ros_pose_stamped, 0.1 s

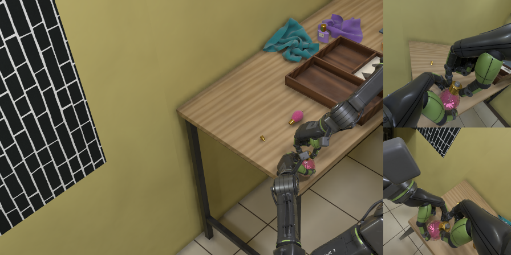R 478 29 86, 0 0 -100, 95 30 0, 11, tips 15 28 124, 15 65 125, 7 45 62, -10 43 56, -22 42 51. L 479 34 35, -13 -78 -62, -99 17 0, 49, tips 16 -14 124, 24 -78 125, 6 -79 125, -10 -43 56, -22 -42 51. Base. Camera -341 1044 1484, 59 -42 -69, -66 -74 -12
right_pose: {position: {x: 0.4784, y: 0.0287, z: 0.0860}, orientation: {x: -0.590, y: -0.808, z: 0.002, w: 0.002}}
right_gripper: {position: 0.0115}
right_thumb: {thumb_x: 0.0147, thumb_y: 0.0285, thumb_z: 0.1241}
right_index: {index_x: 0.0155, index_y: 0.0645, index_z: 0.1252}
right_middle: {middle_x: 0.0065, middle_y: 0.0454, middle_z: 0.0625}
right_ring: {ring_x: -0.0099, ring_y: 0.0429, ring_z: 0.0556}
right_little: {little_x: -0.0217, little_y: 0.0416, little_z: 0.0512}
left_pose: {position: {x: 0.4787, y: 0.0340, z: 0.0348}, orientation: {x: 0.581, y: -0.687, z: 0.282, w: 0.334}}
left_gripper: {position: 0.0491}
left_thumb: {thumb_x: 0.0161, thumb_y: -0.0143, thumb_z: 0.1242}
left_index: {index_x: 0.0238, index_y: -0.0775, index_z: 0.1254}
left_middle: {middle_x: 0.0057, middle_y: -0.0795, middle_z: 0.1253}
left_ring: {ring_x: -0.0097, ring_y: -0.0431, ring_z: 0.0557}
left_little: {little_x: -0.0218, little_y: -0.0416, little_z: 0.0510}
base: {forward: 0.0000, left: 0.0000, turn_left: 0.000}

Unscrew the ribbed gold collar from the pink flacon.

right_pose: {position: {x: 0.4791, y: 0.0287, z: 0.0864}, orientation: {x: -0.554, y: -0.832, z: 0.002, w: 0.001}}
right_gripper: {position: 0.0000}
right_thumb: {thumb_x: 0.0137, thumb_y: 0.0393, thumb_z: 0.1212}
right_index: {index_x: 0.0166, index_y: 0.0536, index_z: 0.1222}
right_middle: {middle_x: 0.0065, middle_y: 0.0455, middle_z: 0.0626}
right_ring: {ring_x: -0.0101, ring_y: 0.0424, ring_z: 0.0559}
right_little: {little_x: -0.0213, little_y: 0.0412, little_z: 0.0519}
left_pose: {position: {x: 0.4785, y: 0.0341, z: 0.0347}, orientation: {x: 0.580, y: -0.687, z: 0.283, w: 0.334}}
left_gripper: {position: 0.0344}
left_thumb: {thumb_x: 0.0168, thumb_y: -0.0422, thumb_z: 0.1173}
left_index: {index_x: 0.0227, index_y: -0.0644, index_z: 0.1234}
left_middle: {middle_x: 0.0062, middle_y: -0.0656, middle_z: 0.1211}
left_ring: {ring_x: -0.0098, ring_y: -0.0434, ring_z: 0.0556}
left_little: {little_x: -0.0211, little_y: -0.0408, little_z: 0.0517}
base: {forward: -0.0002, left: -0.0002, turn_left: 0.000}
